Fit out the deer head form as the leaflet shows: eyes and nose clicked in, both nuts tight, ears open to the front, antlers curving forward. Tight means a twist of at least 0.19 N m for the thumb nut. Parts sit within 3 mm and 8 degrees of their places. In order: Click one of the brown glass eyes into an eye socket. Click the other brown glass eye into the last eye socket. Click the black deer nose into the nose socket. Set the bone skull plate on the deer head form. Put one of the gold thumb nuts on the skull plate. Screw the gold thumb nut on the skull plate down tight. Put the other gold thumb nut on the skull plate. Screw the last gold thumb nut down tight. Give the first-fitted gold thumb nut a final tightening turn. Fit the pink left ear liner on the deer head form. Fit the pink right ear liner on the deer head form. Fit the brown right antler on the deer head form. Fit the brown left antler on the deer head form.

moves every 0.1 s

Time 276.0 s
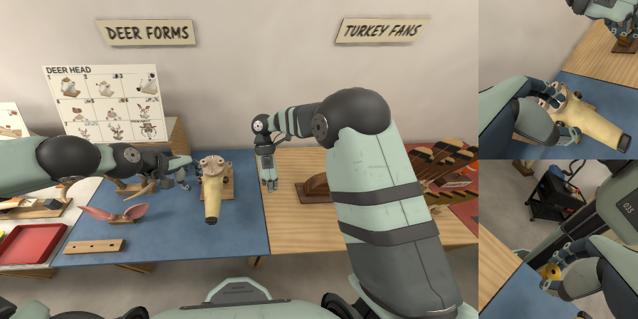C548 R527618325512599498502498400019t513523605i520555605m505554605r492536547e539536297 L466602318524597490462500408041t513487605i520434605m505434605r492466555e390537259 E497548

hold
hold
R502500498
hold
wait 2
B501503500
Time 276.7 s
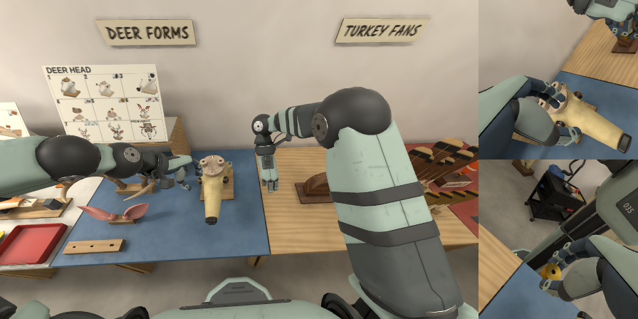C548 R527619325512599498502498400019t513523605i520555605m505554605r492536547e539536297 L466602318524597490462500408041t513487605i520434605m505434605r492466555e390537259 E497548

B506511500
B512523500
B519535500
B524544499
B529552499
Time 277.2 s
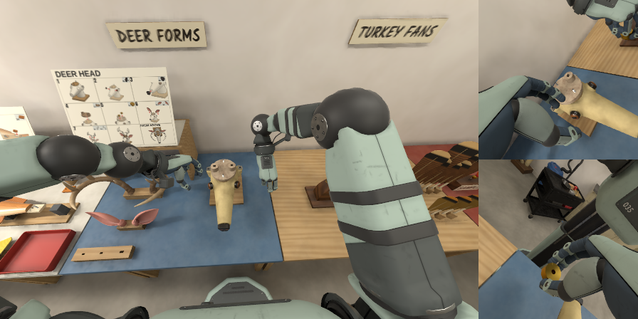C548 R526619325512599498502498400019t513523605i520555605m505554605r492536547e537536298 L465601319523597491462500408041t513487605i520434605m505434605r492466555e388538261 E497548

B530556500
B531558500
B530556499
B528552499
Rt503514496m499495499 B523545500
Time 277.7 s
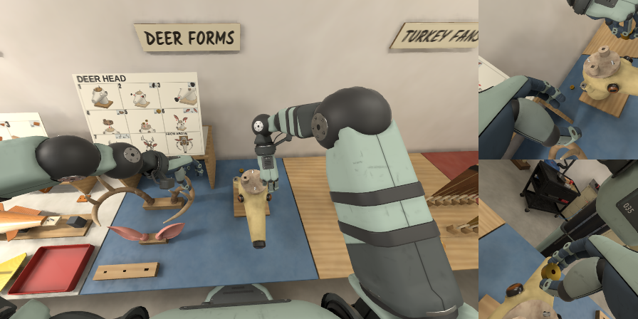C549 R528618324512599498502498400019t513523605i520555605m505554605r492536547e542536295 L466602318524597490462500408041t513487605i520434605m505434605r492466555e394537258 E497548

B519536500
B513524500
B507513500
hold
hold
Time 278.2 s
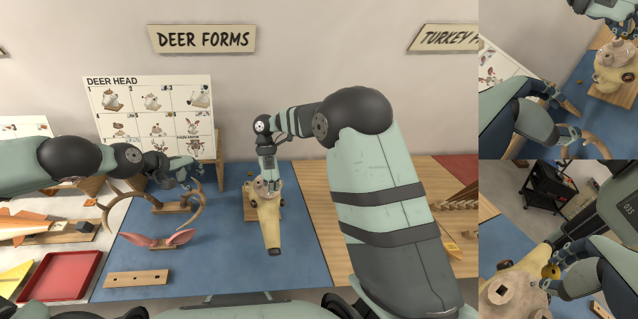C549 R528618324512599498502498400019t514524604i520555605m504554605r492536547e539535296 L467602317524597490462500408041t513487605i520434605m505434605r492466555e392537259 E497548

hold
hold
hold
Rt500514496
hold
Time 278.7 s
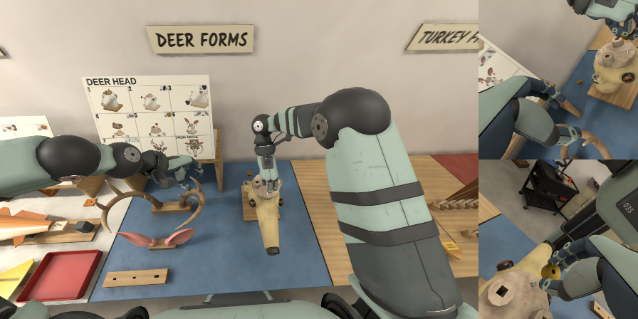C549 R527619325512599498502498400018t513524604i520555605m504554605r492536547e539536296 L466602318524597490462500408041t513487605i520434605m505434605r492466555e391537259 E497548

hold
hold
hold
R500502499
R500505499
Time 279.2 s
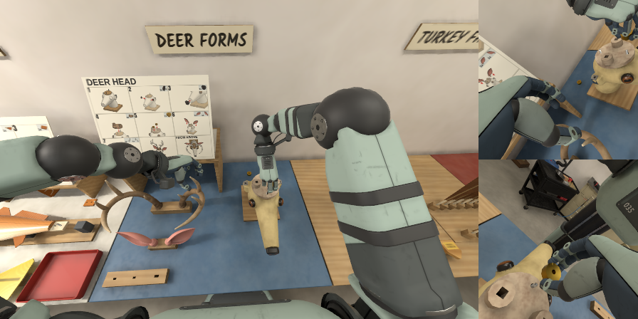C548 R527619325512599498502498400018t513524604i520555605m504554606r492536547e538536297 L466601318524597491462500408041t513487605i520434605m505434605r492466555e390537260 E497548

R500509499
R500511499
R500511499
R500511498501500500500
R500509498
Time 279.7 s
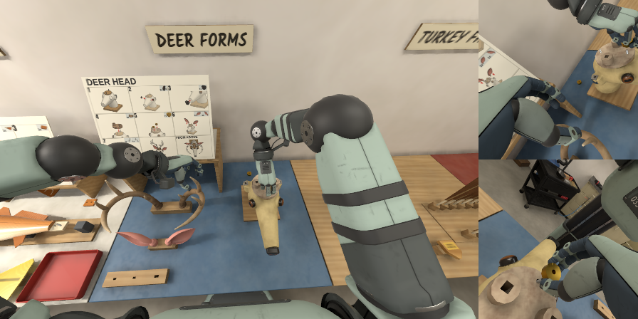C548 R526625324512599499502498400018t513524604i520555605m504554606r492536547e536539298 L466602318524597490462500408041t513487605i520434605m505434605r492466555e390537259 E497548

R500507499
hold
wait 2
R501499498
hold
hold
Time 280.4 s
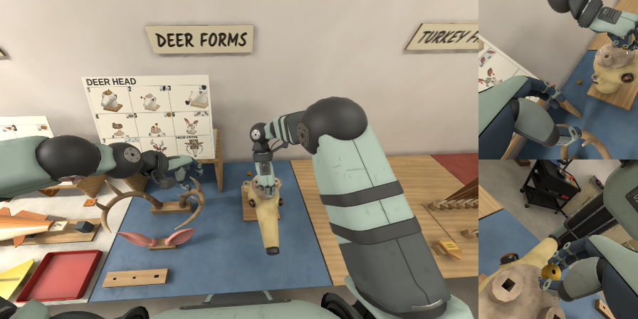C548 R526626325512599499502498400018t513524604i520555605m504554606r492536547e535540298 L466602318524597490462500408041t513487605i520434605m505434605r492466555e390537259 E497548

R501500499500500501500
hold
R501500499
R501500499500500501500
hold
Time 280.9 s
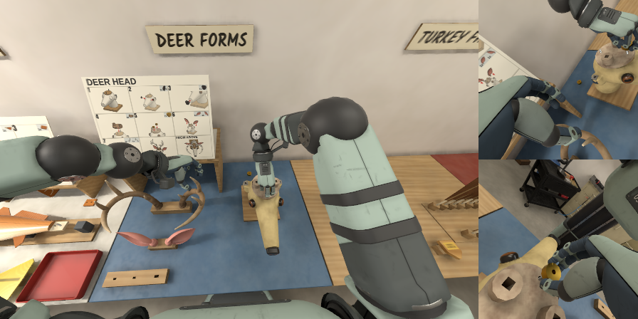C548 R526626325511599499502498400018t513524604i520555605m504554606r492536547e535540298 L466602318524597490462500408041t513487605i520434605m505434605r492466555e390537259 E497548

R501501499499500501500
R500502499
R501503499
R501502499
R501501498
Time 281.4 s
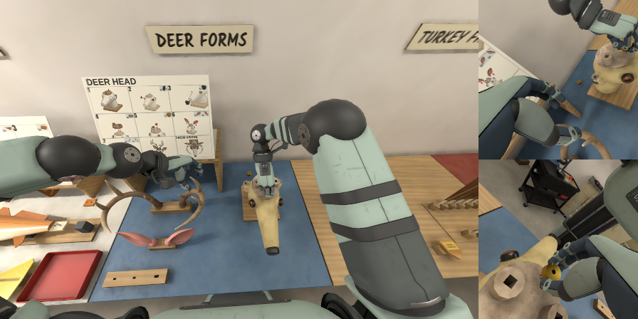C548 R526628325510599498502497400018t513524604i520555605m504554606r492536547e536541299 L466602318524597490462500408041t513487605i520434605m505434605r492466555e390537259 E497548

R501501498
hold
hold
hold
hold
R502500499t501513496i499492498m501494497
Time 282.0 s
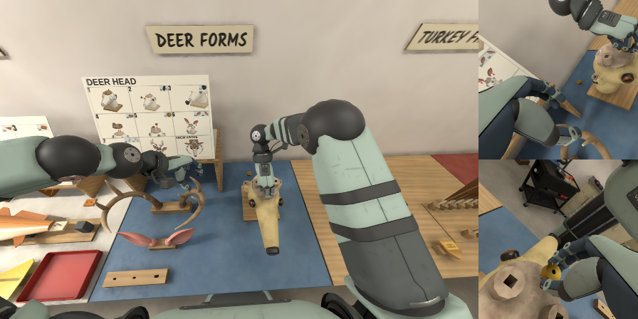C548 R526628325510599498502497400018t513524604i520555605m504554606r492536547e535541299 L466602318524597490462500408041t513487605i520434605m505434605r492466555e390537259 E497548

hold
R502501499
R501501499
R500501499
R500501498
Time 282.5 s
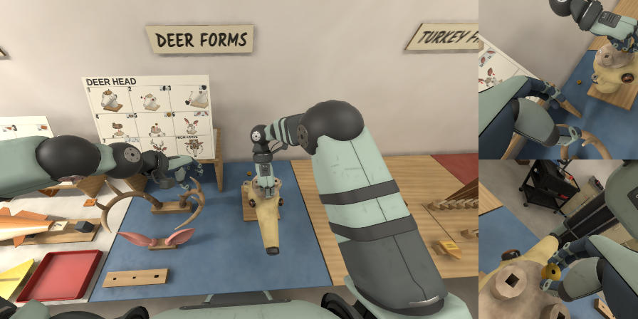C548 R526629325510599498502497400019t512523604i521555605m505554605r492536547e535542300 L466602318524597490462500408041t513487605i520434605m505434605r492466555e390537259 E497548

R501501498
hold
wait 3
R501500499
R501501499
hold
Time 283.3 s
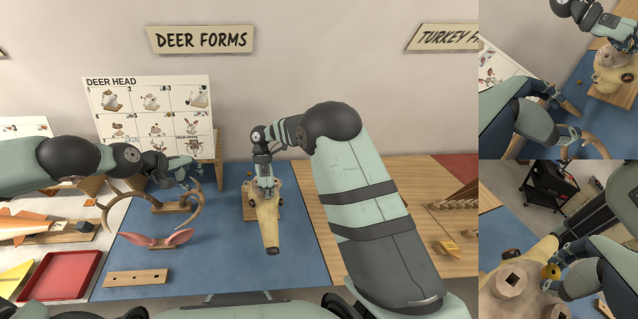C548 R526629325510599498502497400019t512523604i521555605m505554605r492536547e535542300 L466602318524597490462500408041t513487605i520434605m505434605r492466555e390537259 E497548

R501501499
hold
R501501498
Rt502513497
R501500499
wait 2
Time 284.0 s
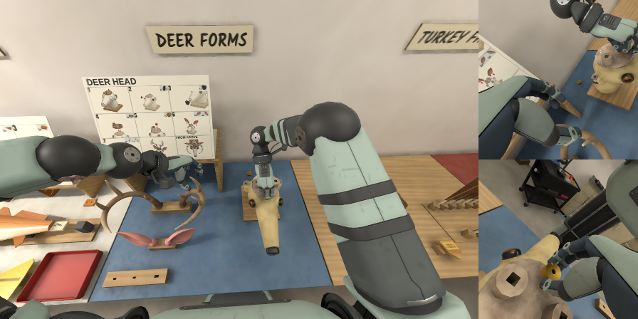C548 R526630325510599498502497400019t513524605i521555605m505555605r492536547e535543300 L466602318524597490462500408041t513487605i520434605m505434605r492466555e390537260 E497548

R501500499500508500500
R501500499500516500500
R502500499500520501500
R502500499501520501500
R502500499501520500500
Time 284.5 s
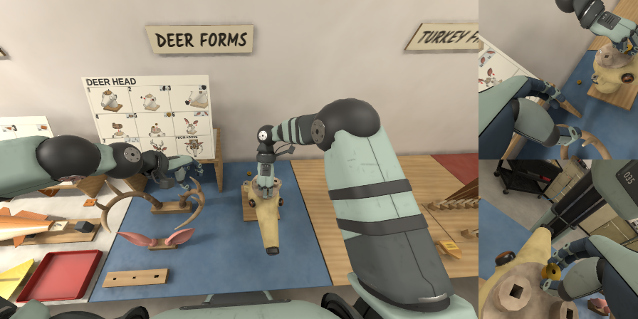C548 R526630325509600496477498403018t512524605i521555605m505555605r492536547e543542301 L466602318524597490462500408041t513487605i520434605m505434605r492466555e390537259 E497548

R502500498500520500500t503513496
R502500499499520500500
R502500499500520500500
R501500498500520500500
R501499498500520500500
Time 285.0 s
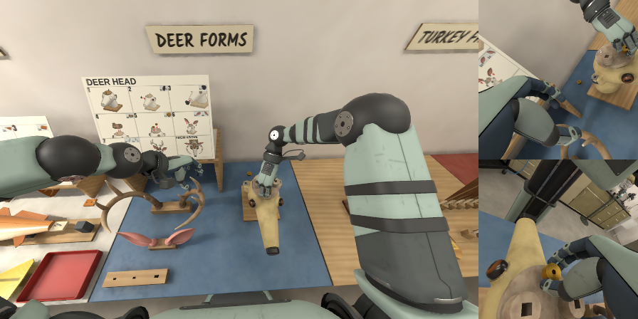C548 R526630325507599493444498417019t512523604i521554605m505555605r492536547e552539300 L466602318524597490462500408041t513487605i520434605m505434605r492466555e390537259 E497548

R501500499500520500500
R502500499500520500500
R502499498500520500500
R502500498500520500500
R502500498500520500500t504514496i498493498
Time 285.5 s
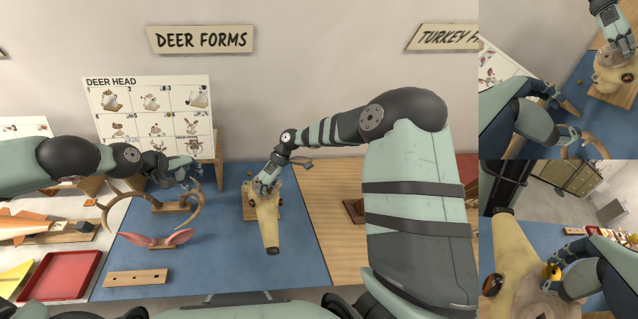C548 R526630325505599490420498439018t512523604i521554605m505554605r492536547e559536298 L466602318524597490462500408041t513487605i520434605m505434605r492466555e390537259 E497548

R502500498501520500500
R502500498501520500500
R501500498500520500500
R501500498500520500500
R502500498500520500500
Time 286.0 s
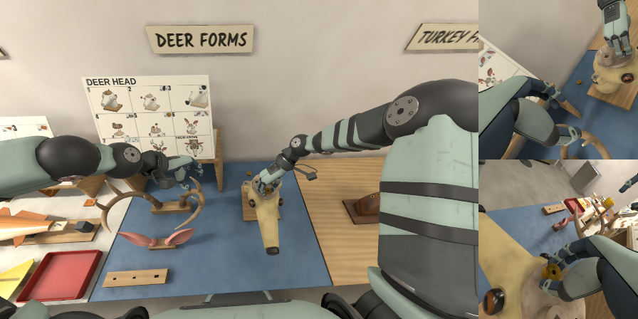C548 R526630325501599490404498472019t513523604i520554605m505554605r492536547e564532294 L466602318524597490462500408041t513487605i520434605m505434605r492466555e390537259 E497548

R502500498500520500500
R502500497500520500500
R501500497500520500500e512495493
R501500497500520500500
R501500497500520500500
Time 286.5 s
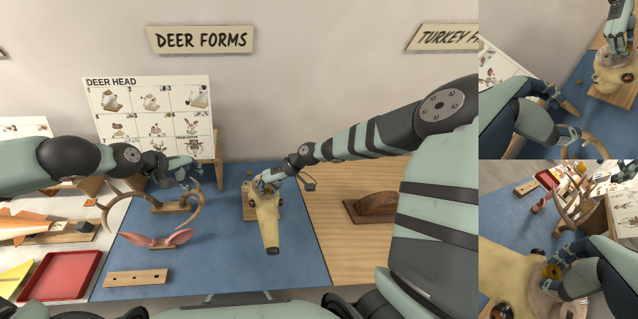C548 R526630325498599490400498508019t513523604i520555605m505555605r492536547e570529290 L466602318524597490462500408041t513487605i520434605m505434605r492466555e390537259 E497548

R501500497500520500500
R501500498500520500500
R501500498500520500500
R501500497500520500500
R501501497500519500500
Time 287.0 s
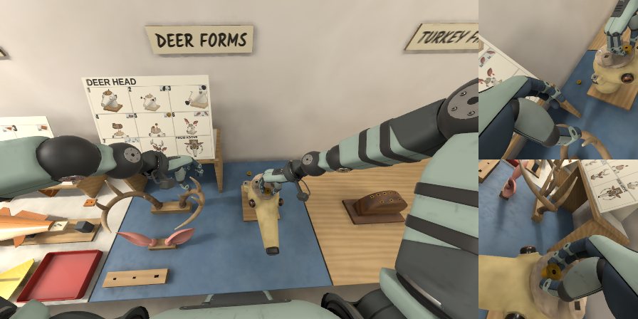C548 R526630325494599492411498546019t513524604i520555605m505555605r492536547e571525286 L466602318524597490462500408041t513487605i520434605m505434605r492466555e390537260 E497548

R501501497500520500500
R501500497500520500500
R501500497500520499500
R500500498500520499500
R500500498500520500500
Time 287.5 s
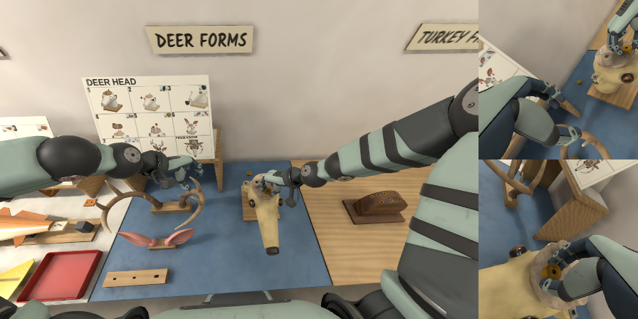C548 R526630325491599495433498574019t514524604i520555605m505555605r492536547e568522283 L466602318524597490462500408041t513487605i520434605m505434605r492466555e390537260 E497548

R500500497500520500500
R500500497500520500500
R500500497500520500500
R500500497500520500500
R499500497500518499500
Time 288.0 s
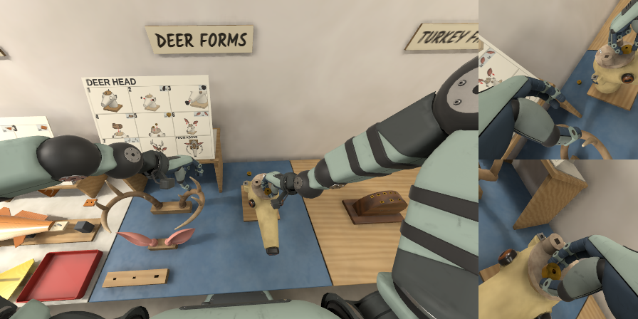C548 R526630325489599498464498593018t514524604i520555605m505555605r492536547e558518281 L466602318524597490462500408041t513487605i520434605m505434605r492466555e390537260 E497548

R499500498500512499500
hold
R500500498
hold
Rt502509498i499493498m500495499
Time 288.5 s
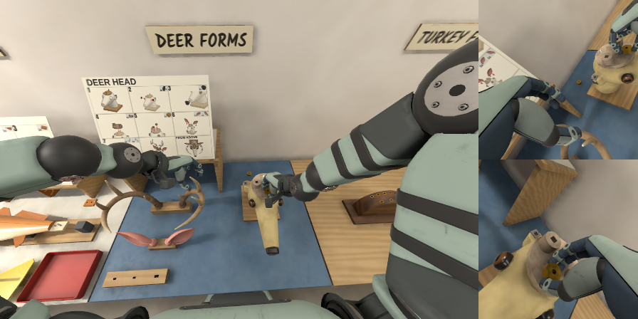C548 R526630325490599499474498597018t514524604i520555605m505555605r492536547e552517281 L466602318524597490462500408041t513487605i520434605m505434605r492466555e390537260 E497548

Rt500503499i500498499m500498499
Rt500499500i500501500m500501500
hold
Rt500499500i500501500m500501500
Ri500501500m500501500
Rt500497500i500503500m500503500
Rt500493500i499507500m500507500r500499502
Rt500490500i499509500m500511499r500499504
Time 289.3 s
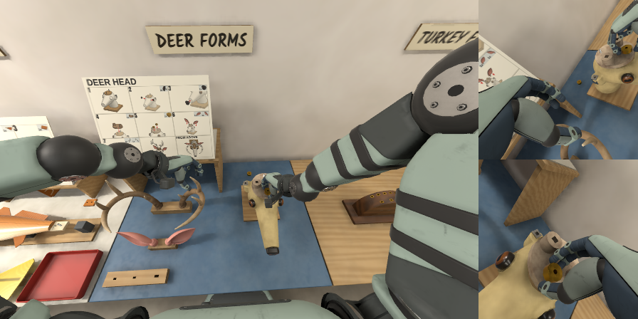C548 R526630324490600499474498596031t513518604i520562605m505562605r492535548e552517281 L466602318524597490462500408041t513487605i520434605m505434605r492466555e390537260 E497548

Rt500488500i500510500m500511500r500498505
Rt500488500i500510500m500511500r500499505
Rt500488500i500511500m500510500r500499504
R501500499t500488500i500511500m500510500r500500503
Rt500488500i500511500m500511500
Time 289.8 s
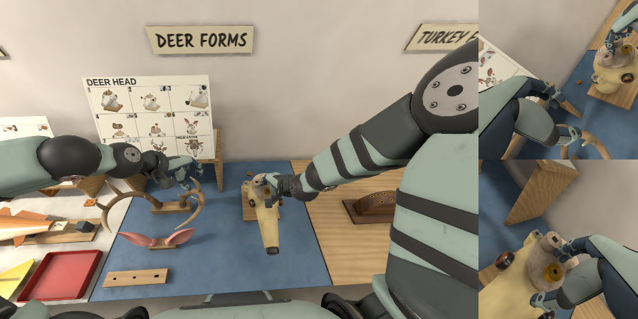C548 R526630325490600499474498596065t513500605i520578606m505579605r492534555e552517281 L466602318524597490462500408041t513487605i520434605m505434605r492466555e390537260 E497548

Rt500489499i500512499m500511500
Ri500510498
hold
Ri501504498
hold
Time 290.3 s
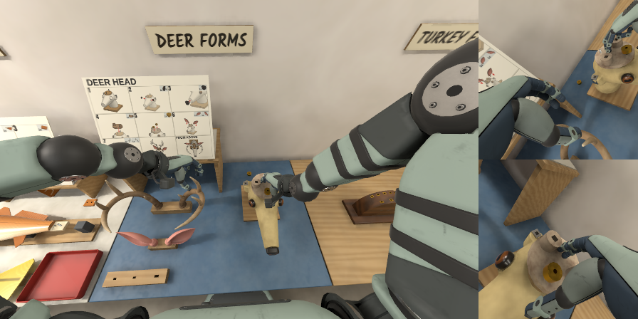C548 R526630325490600499474498596081t513492604i519589604m505588605r492534555e552517281 L466602318524597490462500408041t513487605i520434605m505434605r492466555e390537260 E497548

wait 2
Ri501499500
Ri501497501
Ri501495502
Ri501493502
Ri501492502
Ri500492502
Ri500494501
